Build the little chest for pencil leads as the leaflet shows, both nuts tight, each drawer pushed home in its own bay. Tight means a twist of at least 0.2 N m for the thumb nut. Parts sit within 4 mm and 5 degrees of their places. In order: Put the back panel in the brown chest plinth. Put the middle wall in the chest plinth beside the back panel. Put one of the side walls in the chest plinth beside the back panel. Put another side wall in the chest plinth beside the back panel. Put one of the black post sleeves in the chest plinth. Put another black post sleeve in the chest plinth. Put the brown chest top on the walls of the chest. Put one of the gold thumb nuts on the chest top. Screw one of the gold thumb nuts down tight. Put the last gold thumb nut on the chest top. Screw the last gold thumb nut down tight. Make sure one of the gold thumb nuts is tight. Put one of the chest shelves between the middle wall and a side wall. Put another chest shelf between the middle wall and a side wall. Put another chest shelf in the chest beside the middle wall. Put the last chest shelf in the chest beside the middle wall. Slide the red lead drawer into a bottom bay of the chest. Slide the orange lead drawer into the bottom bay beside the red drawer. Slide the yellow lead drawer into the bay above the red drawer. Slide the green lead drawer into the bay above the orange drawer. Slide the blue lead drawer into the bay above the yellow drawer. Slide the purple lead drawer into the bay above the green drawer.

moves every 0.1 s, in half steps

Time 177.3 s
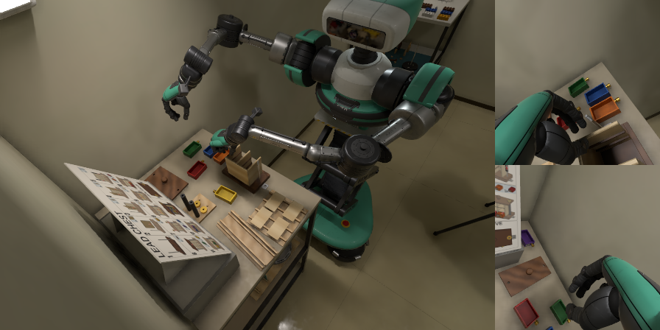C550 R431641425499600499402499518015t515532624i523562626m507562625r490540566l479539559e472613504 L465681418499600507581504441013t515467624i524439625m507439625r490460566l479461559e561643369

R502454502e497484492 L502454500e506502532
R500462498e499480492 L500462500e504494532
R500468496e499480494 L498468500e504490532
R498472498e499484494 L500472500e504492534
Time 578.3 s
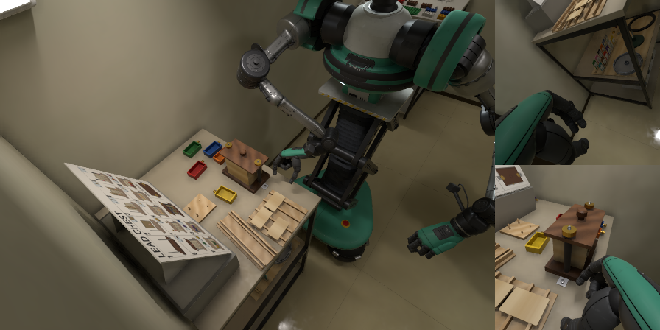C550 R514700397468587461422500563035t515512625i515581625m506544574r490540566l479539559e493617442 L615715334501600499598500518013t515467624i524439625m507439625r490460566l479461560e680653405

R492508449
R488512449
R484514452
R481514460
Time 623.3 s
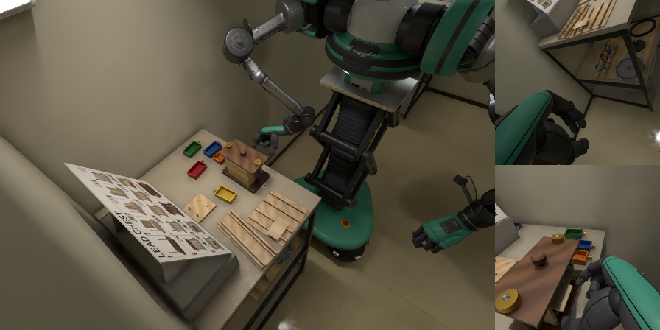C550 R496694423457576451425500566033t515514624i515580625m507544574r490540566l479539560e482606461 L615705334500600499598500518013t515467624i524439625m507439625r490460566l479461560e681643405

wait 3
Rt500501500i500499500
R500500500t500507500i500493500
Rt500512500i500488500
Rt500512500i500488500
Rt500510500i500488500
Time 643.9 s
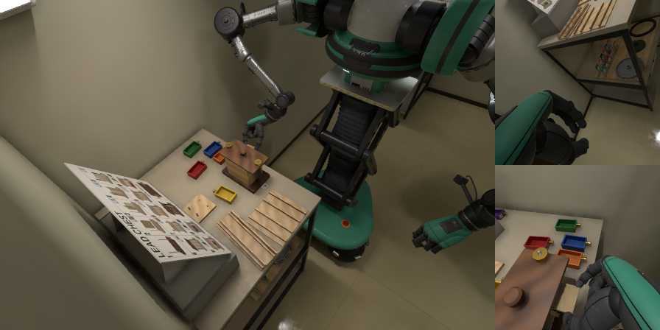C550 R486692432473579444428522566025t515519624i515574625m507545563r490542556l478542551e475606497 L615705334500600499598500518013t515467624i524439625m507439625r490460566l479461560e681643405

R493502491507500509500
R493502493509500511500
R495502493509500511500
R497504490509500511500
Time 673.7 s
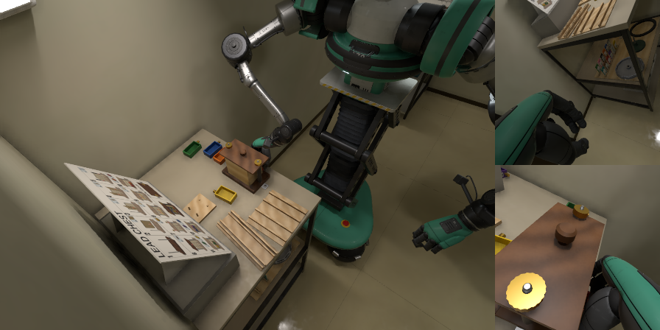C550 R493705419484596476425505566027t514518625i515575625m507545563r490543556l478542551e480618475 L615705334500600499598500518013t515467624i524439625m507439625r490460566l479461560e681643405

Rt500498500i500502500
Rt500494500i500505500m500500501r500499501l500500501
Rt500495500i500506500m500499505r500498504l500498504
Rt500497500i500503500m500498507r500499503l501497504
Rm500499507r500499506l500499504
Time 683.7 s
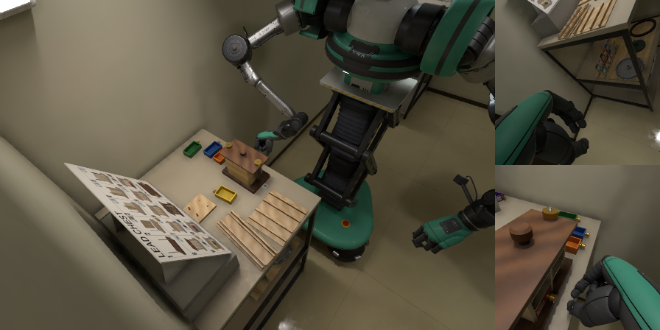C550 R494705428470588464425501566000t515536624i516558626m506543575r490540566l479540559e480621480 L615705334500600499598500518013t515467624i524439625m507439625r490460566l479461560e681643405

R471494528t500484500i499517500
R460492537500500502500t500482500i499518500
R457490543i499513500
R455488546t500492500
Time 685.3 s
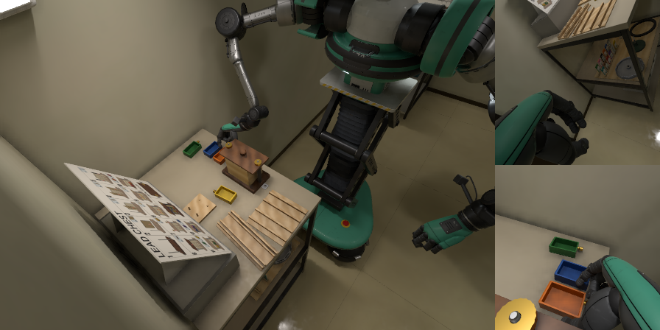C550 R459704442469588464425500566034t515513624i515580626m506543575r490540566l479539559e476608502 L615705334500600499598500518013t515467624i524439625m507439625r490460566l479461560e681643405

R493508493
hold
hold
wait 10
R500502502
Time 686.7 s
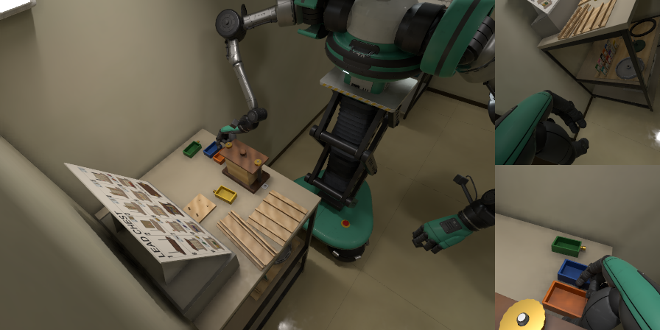C550 R457705441469588464425500566034t515513624i515580626m506543575r490540566l479539559e476609501 L615705334500600499598500518013t515467624i524439625m507439625r490460566l479461560e681643405

R500506502
R500510500
R500512498
R500510498
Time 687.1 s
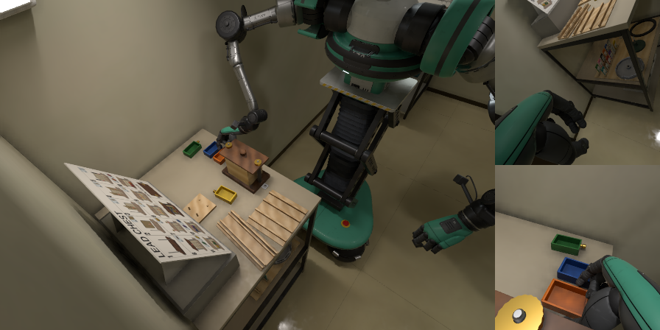C550 R457707441469588464425500566034t515513624i515580626m506543575r490540566l479539559e476610500 L615705334500600499598500518013t515467624i524439625m507439625r490460566l479461560e681643405

R500508498
R502508498
hold
R500502500
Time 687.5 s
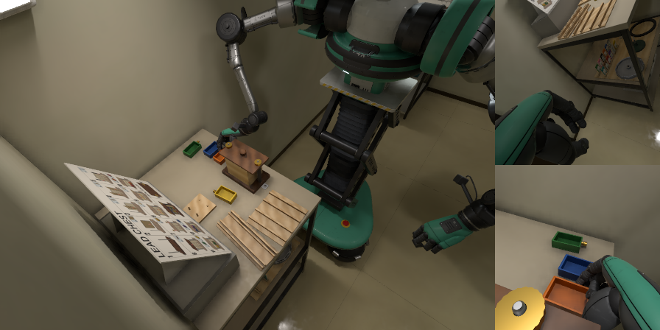C550 R457709441469588464425500566034t515513624i515580626m506543575r490540566l479539559e476611499 L615705334500600499598500518013t515467624i524439625m507439625r490460566l479461560e681643405

hold
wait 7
Rt500506500i500495500
hold
Ri500494500
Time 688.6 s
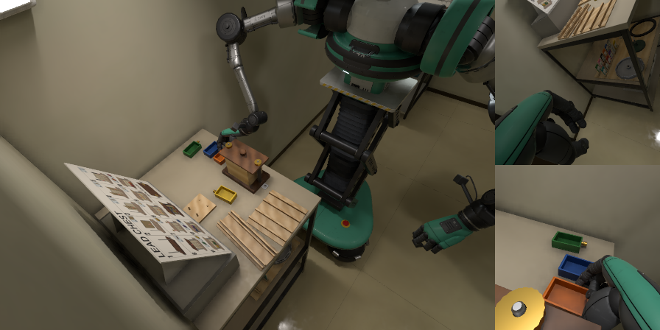C550 R457709441469588464425500566028t515517624i515577626m506543575r490540566l479539559e476611499 L615705334500600499598500518013t515467624i524439625m507439625r490460566l479461560e681643405

Rt500504500i500493500
Rt500504500
Ri501495499m500500499
Rt500511498i501488497m500500497r500500498l500501498
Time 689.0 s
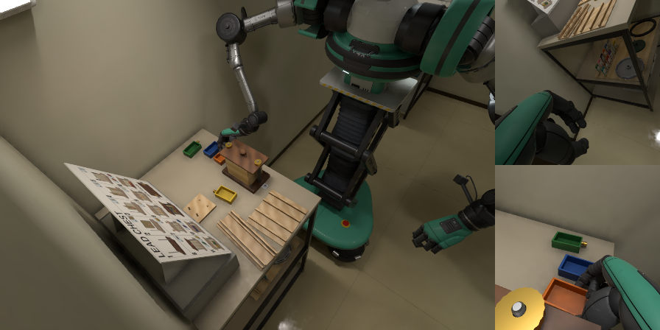C550 R457709441469588464425500566025t515518625i515574626m506543574r490540566l479539559e476611499 L615705334500600499598500518013t515467624i524439625m507439625r490460566l479461560e681643405

Rt501519496i502481495r500500497l501500497
Rt501521495i502480495m501500497l501500497
Rt502522495i503479495m501500497r500500497l501500498
Rm500500497r500500497l500500498
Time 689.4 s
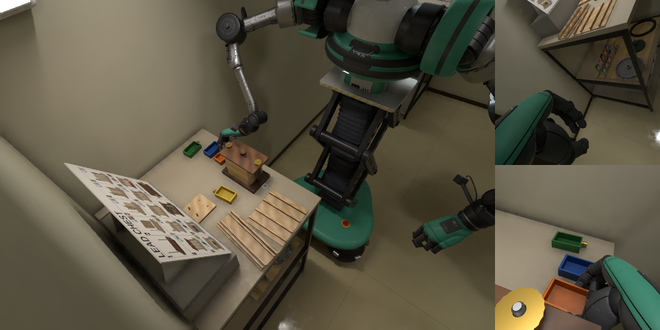C550 R457709441469588464425500566023t515519624i515573625m507543570r490540563l479539556e476611499 L615705334500600499598500518013t515467624i524439625m507439625r490460566l479461560e681643405

Rm500500497l500500498
Rm500500497r500500497l500500498
hold
Rm500500497r500501497l500501498
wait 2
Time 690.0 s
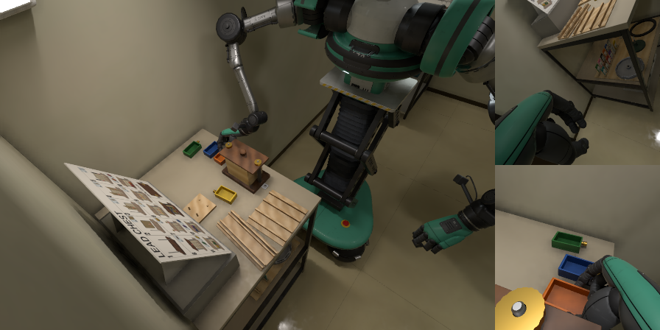C550 R457709441469588464425500566023t515519624i516573625m507543565r490541558l479540552e476611499 L615705334500600499598500518013t515467624i524439625m507439625r490460566l479461560e681643405

Ri502479495m500501498r499501498l500501499
R500496502
R500490504
R503482508
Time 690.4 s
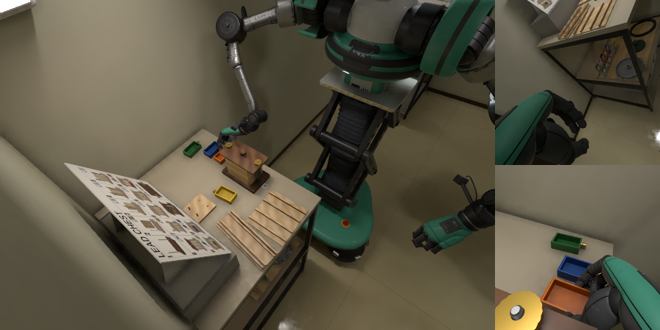C550 R457708441469588464425500566024t515520624i515573625m507544563r490542556l478541551e476610500 L615705334500600499598500518013t515467624i524439625m507439625r490460566l479461560e681643405

R510478515m500501499r500502499l500501499
R515478520500498500500e501484522
R521484526500496500500
R528488529500496500500
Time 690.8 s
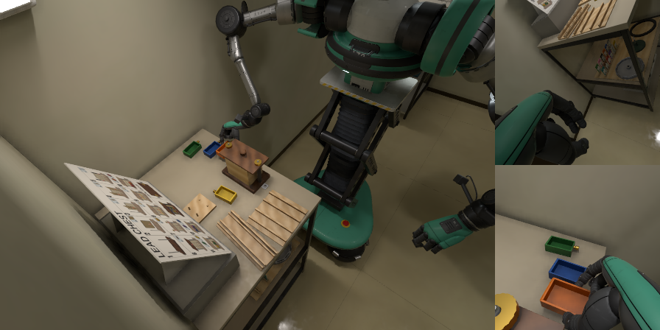C550 R461704446469588464423500564024t515520624i515573625m506545562r490543556l478542551e476607505 L615705334500600499598500518013t515467624i524439625m507439625r490460566l479461560e681643405

R530492531500496500500
R530494531500496500500
R530496529500496500500e499486506
R531498523500496500500e492478485
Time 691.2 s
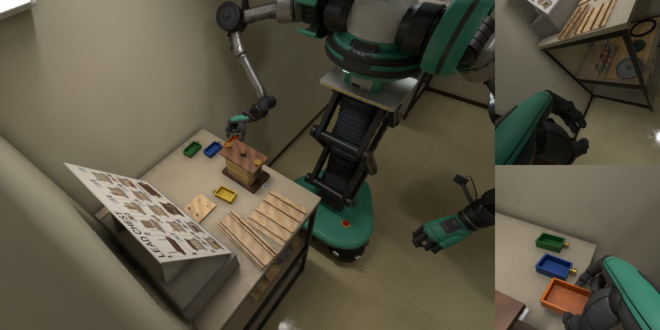C550 R468703452471588463421500562024t515520624i515573625m506545562r490543556l478542551e477605510 L615705334500600499598500518013t515467624i524439625m507439625r490460566l479461560e681643405

R531496510500496500500e493484475
R534498498500496500500
R535502486
R536506478500496500500
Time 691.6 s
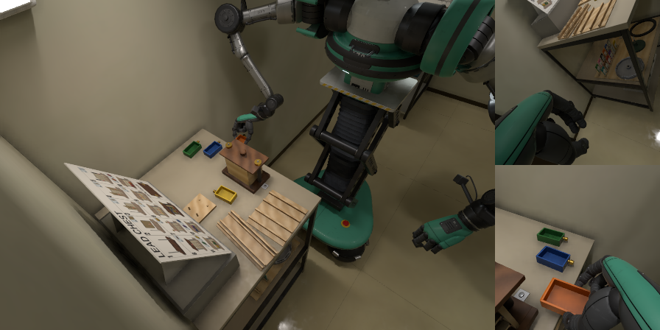C550 R475703451471588462420500560024t515520624i515573625m506545562r490543556l478542551e475604504 L615705334500600499598500518013t515467624i524439625m507439625r490460566l479461560e681643405

R535506476e501524474
R537504473500496500500
R537504473
R535504472500496500500
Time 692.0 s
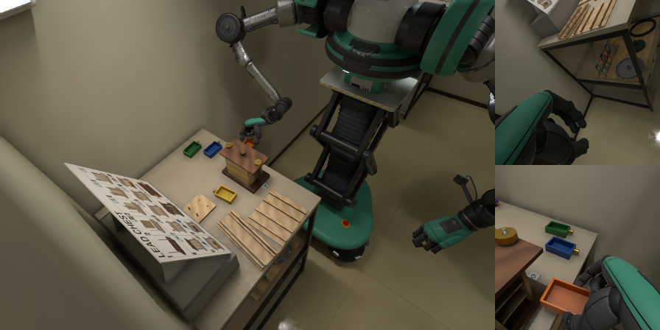C550 R482704446472588461419500558024t515520624i515573625m506545562r490543556l478542551e476609497 L615705334500600499598500518013t515467624i524439625m507439625r490460566l479461560e681643405

R529502470
R525504471
R517504472500498500500t503521495
R509504475
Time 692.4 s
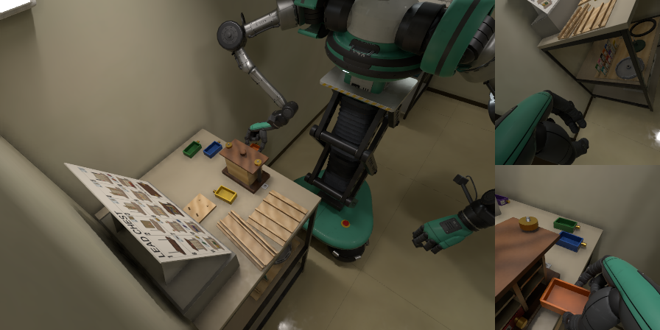C550 R488705439473588461417499556024t516520624i515573625m506545562r490543556l478542551e476613490 L615705334500600499598500518013t515467624i524439625m507439625r490460566l479461560e681643405

R506502481
R503500488
hold
hold
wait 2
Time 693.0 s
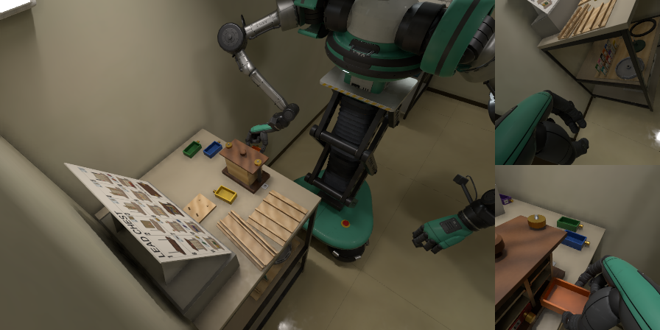C550 R488705437473588461417500556024t516520624i515573625m506545562r490543556l478542551e477613487 L615705334500600499598500518013t515467624i524439625m507439625r490460566l479461560e681643405

hold
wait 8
R500500498500496500500
R498500496500494498500
R496498497
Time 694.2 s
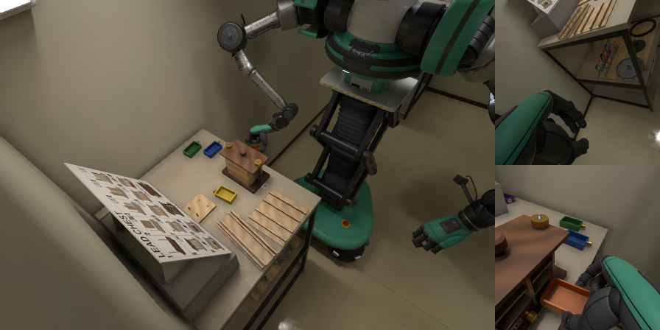C550 R488705436475588460416500554024t516520624i515573625m506545562r490543556l478542551e477613488 L615705334500600499598500518013t515467624i524439625m507439625r490460566l479461560e681643405

R496498497
R498498496
R498500496
R496500498
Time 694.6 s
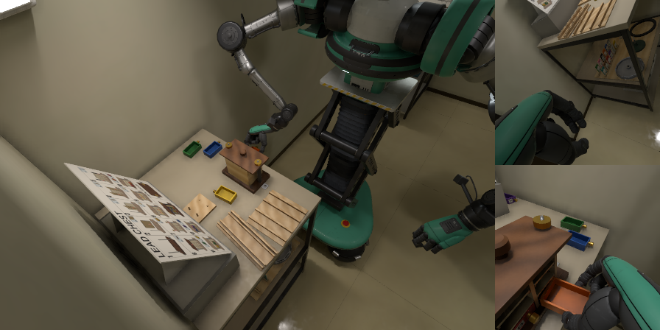C550 R487705436475588460416500554024t516520624i515573625m506545562r490543556l478542551e477612488 L615705334500600499598500518013t515467624i524439625m507439625r490460566l479461560e681643405

R496500500
hold
R498498500t500521495
R498498498
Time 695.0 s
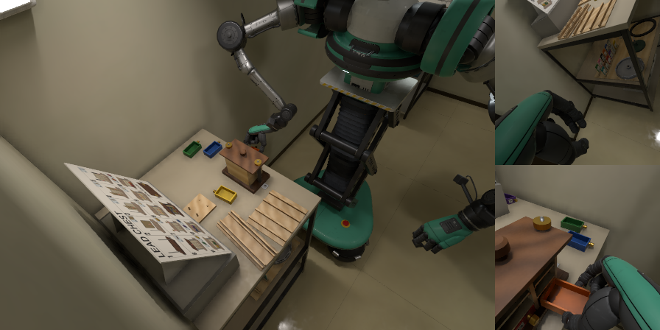C550 R487705436475588460416500554024t516520624i515573625m506545562r490543556l478542551e476612488 L615705334500600499598500518013t515467624i524439625m507439625r490460566l479461560e681643405

R498500496
R497500494500502500500
R497500494500504500500
R499500492500506500500
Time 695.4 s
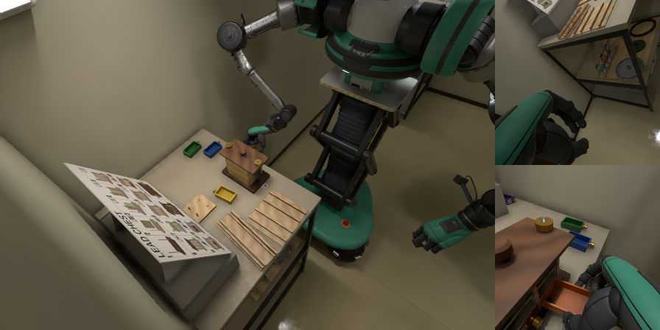C550 R486705434474588460417500556024t515520624i515573626m506545562r490543556l478542551e477612487 L615705334500600499598500518013t515467624i524439625m507439625r490460566l479461560e681643405

R499500492500508500500
R499500492500510500500
R499500492500510500500
hold
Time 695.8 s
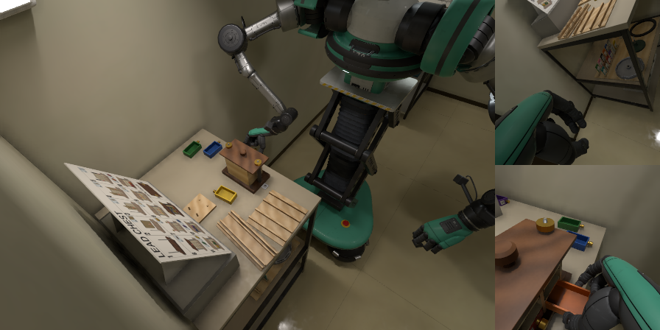C550 R486705433471588462421500561024t515520624i515573626m506545562r490543556l478542551e477614485 L615705334500600499598500518013t515467624i524439625m507439625r490460566l479461560e681643405

R500498496500502500500
hold
hold
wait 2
Rt503521495
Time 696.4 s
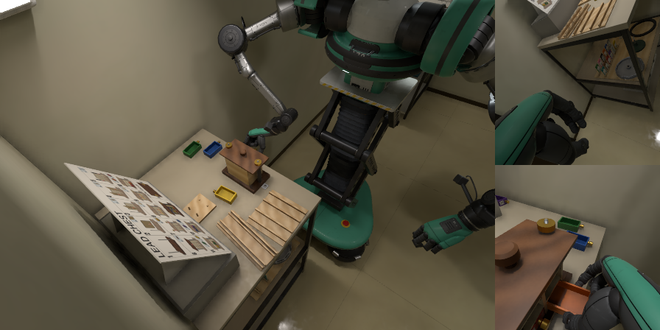C550 R486705432471588462421500562024t515520624i515573626m506545562r490543556l478542551e477614484 L615705334500600499598500518013t515467624i524439625m507439625r490460566l479461560e681643405

hold
hold
hold
R498500498500502500500
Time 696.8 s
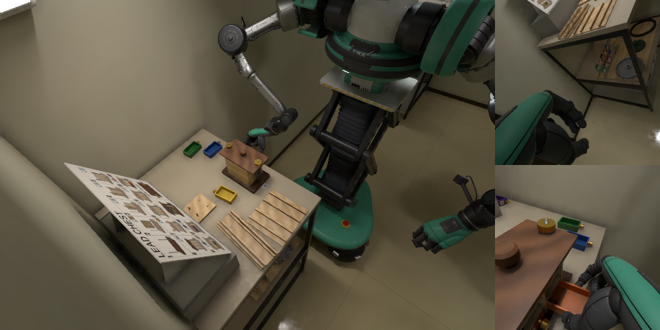C550 R486705432471588462421500562024t516520624i515573626m506545562r490543556l478542551e477614484 L615705334500600499598500518013t515467624i524439625m507439625r490460566l479461560e681643405

R495500495
R493500491500504500500
R493500489500506500500
R491500489
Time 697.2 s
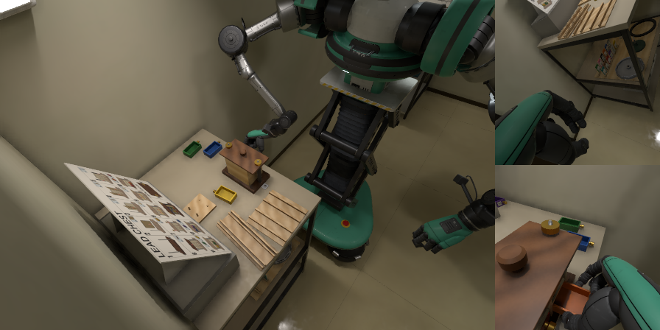C550 R484705430470588463423500564024t516520624i515573626m506545562r490543556l478542551e477614483 L615705334500600499598500518013t515467624i524439625m507439625r490460566l479461560e681643405

R491502489500502500500
R491502491
R491502493
R493502495
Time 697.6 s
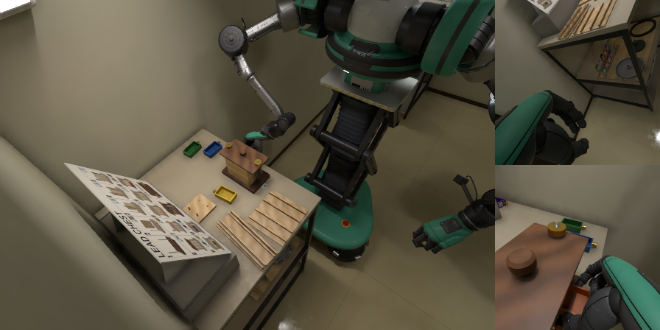C550 R483705428469588463424500565024t516520624i515573626m506545562r490543556l478542551e478614482 L615705334500600499598500518013t515467624i524439625m507439625r490460566l479461560e681643405

R495502495
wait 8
Rt500512498i501488498
Rt500501500i500499500
Rt500499500i500501500
Rt500499500i500501500
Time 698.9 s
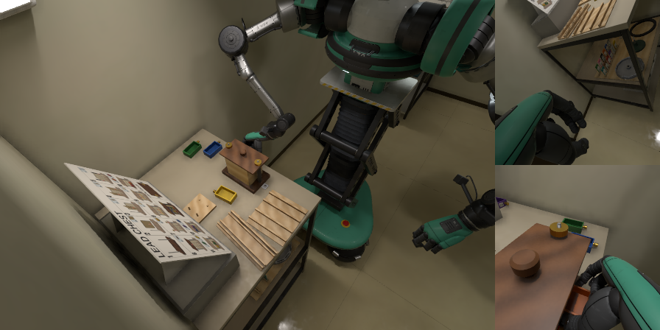C550 R482705428469588463424500565027t516518624i515575626m506545562r490543556l478542551e478614482 L615705334500600499598500518013t515467624i524439625m507439625r490460566l479461560e681643405

Rt500498500i500502500
Rt500498500i500502500
Rt500498500i500502500
Ri500502500m500499502r500499501l500499501
Rm500499506r500499502
Rt499500500r500498506l501498505
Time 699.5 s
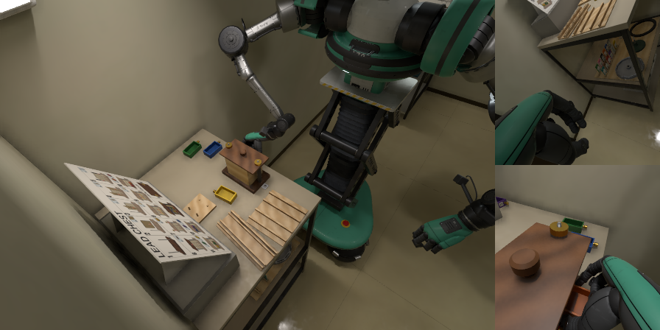C550 R482705428470588463424500565030t516515624i515578626m506544565r490542557l478541551e478614482 L615705334500600499598500518013t515467624i524439625m507439625r490460566l479461560e681643405

Rm500500506r500499504l500499504
Rm500499504r500500503l500499503
Rr500500502l500500502
R500496502
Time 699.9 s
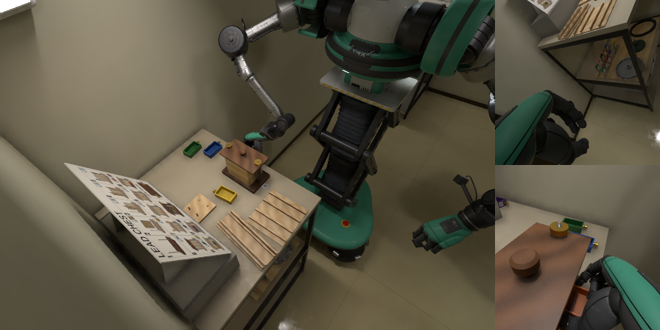C550 R482705428470588463424500565030t515516624i515578626m506543571r490542561l478540556e478614482 L615705334500600499598500518013t515467624i524439625m507439625r490460566l479461560e681643405

R502492504
R505488505m500500501r500500502l501500501
R507486509m500500502r500499503l501499502
R510488515m500500502l501499503
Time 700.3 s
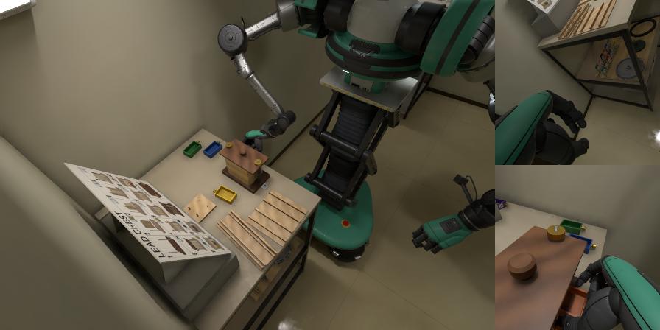C550 R483703429470588463424500565030t515516624i515578626m506543572r490541564l479540557e477613483 L615705334500600499598500518013t515467624i524439625m507439625r490460566l479461560e681643405

R512494519500502500500m500500502l500500502
R515498520r500500501l500500501
R517502522502502502500
R517506522
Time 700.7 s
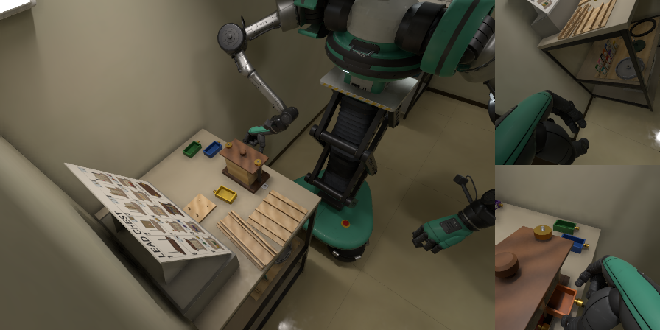C550 R486702434469588464425500566030t515516624i515578626m506543574r490540566l479539559e477614485 L615705334500600499598500518013t515467624i524439625m507439625r490460566l479461560e681643405

R515510520500502500500
R510512519
R508514515
R505512511
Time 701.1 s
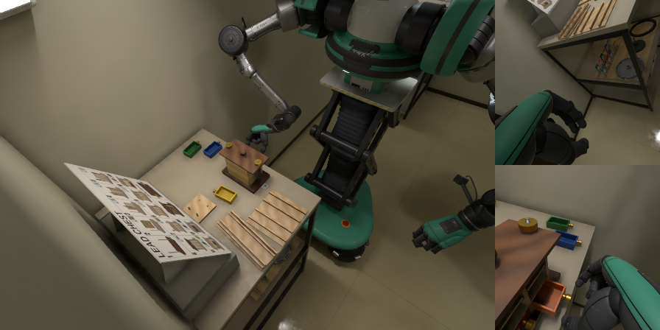C550 R489705438468588465425500566030t515516624i515578626m506543574r490540566l479539559e478616486 L615705334500600499598500518013t515467624i524439625m507439625r490460566l479461560e681643405

R503510508
R502506504
hold
hold
hold
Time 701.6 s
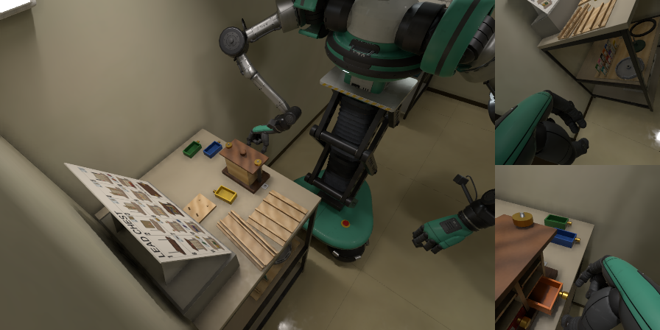C550 R489706439468588465425500566030t515516624i515578626m506543574r490540566l479539559e478616486 L615705334500600499598500518013t515467624i524439625m507439625r490460566l479461560e681643405

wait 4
Rt500502500i500498500
Rt500505500i500494500
R500502502t500505500
Rt500505500i500494500
Rt500504500i500494500
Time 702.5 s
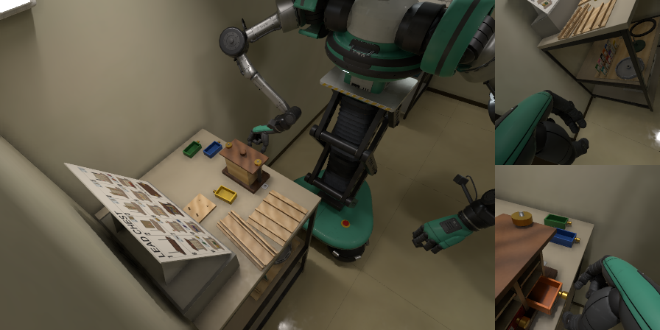C550 R489707439468588465425500566022t515520625i515572626m507543574r490540566l479539559e478616486 L615705334500600499598500518013t515467624i524439625m507439625r490460566l479461560e681643405

Rt500504500i500494500
Rt500504500i500494500
Rt500505500i500494500
Rt500505500i500494500
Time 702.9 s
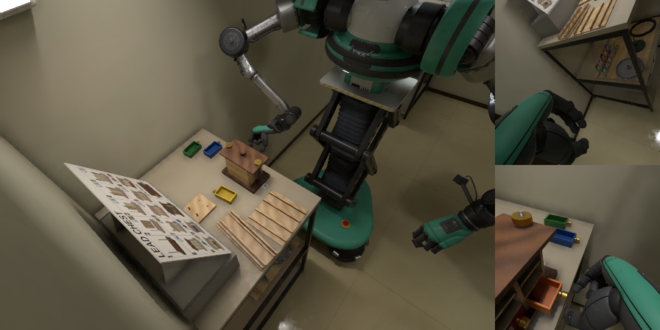C550 R489707439468588465425500566014t515525625i515565626m507543574r490540566l479539559e478616486 L615705334500600499598500518013t515467624i524439625m507439625r490460566l479461560e681643405

Rt500505500i501493500
Rt500505500i501493500
Rt500505500
Rt500505500
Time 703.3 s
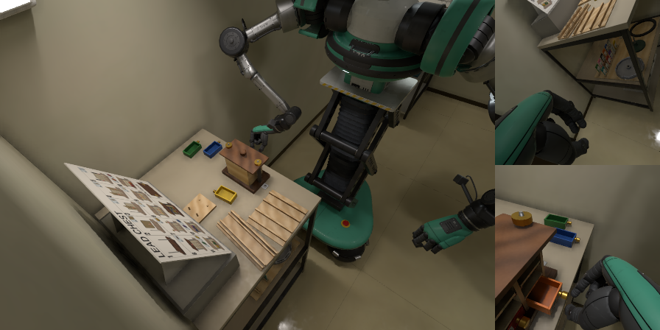C550 R489707439468588465425500566004t515531625i516557626m507543574r490540566l479539559e478616486 L615705334500600499598500518013t515467624i524439625m507439625r490460566l479461560e681643405

Rt500505500
Rt500502499i500499499
Rt500506498i501494498m500500499r500500499
Rt500502500i499500500m500501500r500500501
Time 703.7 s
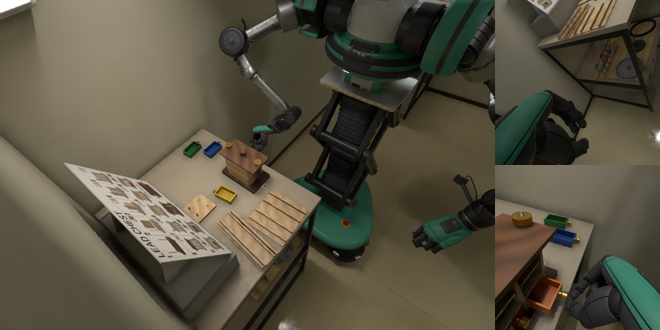C550 R489707439468588465425500566000t516536624i517554625m507543574r490540566l479539559e478616486 L615705334500600499598500518013t515467624i524439625m507439625r490460566l479461560e681643405

Ri499502501
R498500500t499500501r500500501
Ri500501500
hold
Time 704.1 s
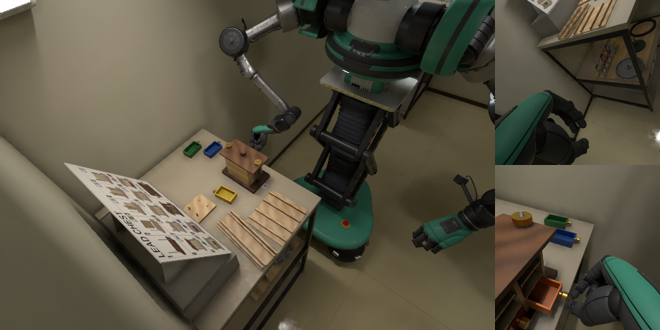C550 R489707439468588465425500566000t515538624i516556626m507544574r490540566l479539559e478616486 L615705334500600499598500518013t515467624i524439625m507439625r490460566l479461560e681643405

R500500498
R498500496
R493498493
R491498491
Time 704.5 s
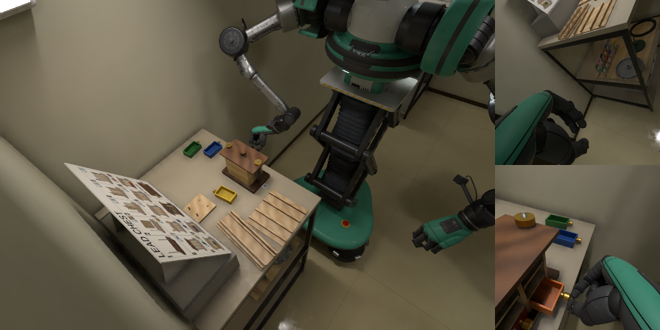C550 R488707438468588465425500566000t515538624i516556625m507544574r490540566l479539559e478616486 L615705334500600499598500518013t515467624i524439625m507439625r490460566l479461560e681643405

R491498489
R488498487
R488498487
R490500487
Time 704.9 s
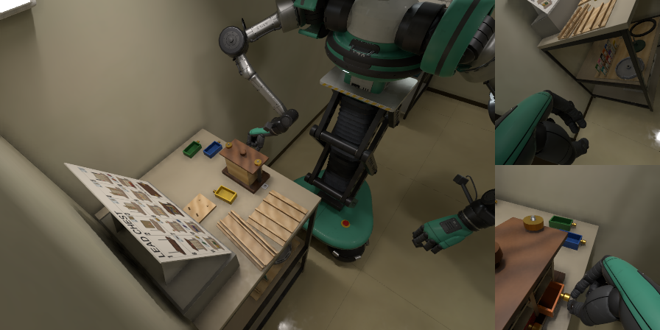C550 R486706435468588465425500566000t515538624i516556625m507544574r490540566l479539559e478616485 L615705334500600499598500518013t515467624i524439625m507439625r490460566l479461560e681643405

R490500487
R491498489
R489498489
R489500489
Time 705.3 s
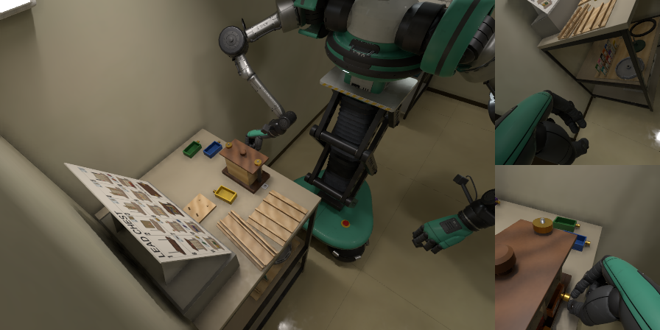C550 R484706432468588465425500566000t515538624i516556625m507544574r490540566l479539559e478615484 L615705334500600499598500518013t515467624i524439625m507439625r490460566l479461560e681643405

R491500489
R493500491
R495498493
R495498495
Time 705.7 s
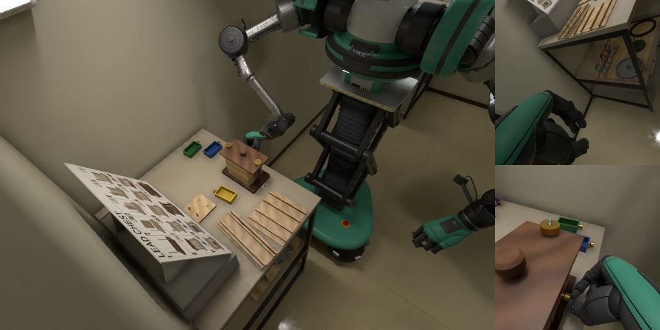C550 R482706431468588465425500566000t515538624i516556626m507544574r490540566l479539559e478615483 L615705334500600499598500518013t515467624i524439625m507439625r490460566l479461560e681643405

hold
Rt501500500
hold
hold
Rt502500500
hold
Ri500499500
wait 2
R501498508
R504496516t502501500
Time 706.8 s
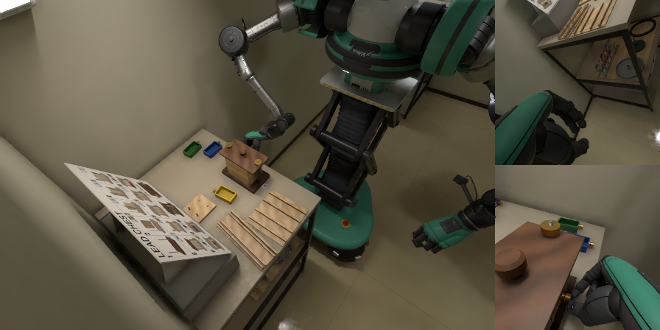C550 R482706431468588465425500566000t515537625i516556626m507544574r490540566l479539559e478615484 L615705334500600499598500518013t515467624i524439625m507439625r490460566l479461560e681643405

R509494523
R511494527t500501500
R509494525t499500500
R506496519
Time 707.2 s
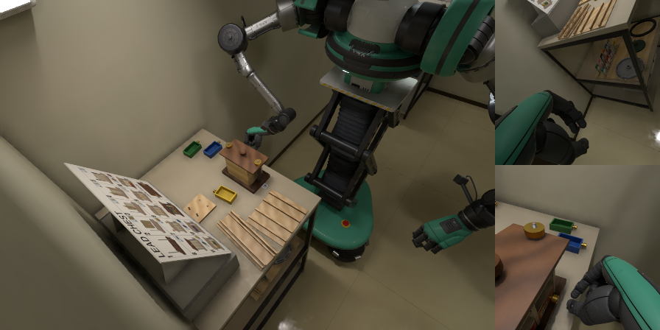C550 R484705436468588465425500566000t516538625i516556626m507544574r490540566l479539559e477614487 L615705334500600499598500518013t515467624i524439625m507439625r490460566l479461560e681643405

hold
R502500502
hold
R500500500
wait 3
